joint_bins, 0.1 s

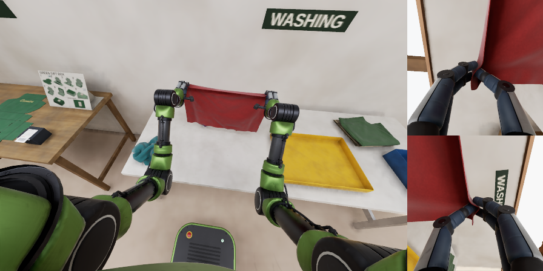R joints 2 24 112 1 -88 -1, 756 -235 421, 100 0 -3, 3 0 100, 0, tips 0 -7 146, 12 4 146, -12 4 148. L joints 1 27 107 6 -86 -6, 780 204 420, 99 -13 -3, -3 0 -100, 0, tips 0 4 146, 12 -3 148, -12 -6 147. Torso joints 643. Base. Head 8 52. Camera 110 10 862, 61 9 -79, 14 -99 0

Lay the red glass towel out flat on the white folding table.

127 129 124 127 130 129 0 128 128 128 128 128 128 128 128 128 128 129 125 127 129 129 0 128 128 128 128 128 128 128 128 128 128 128 128 128 128 128
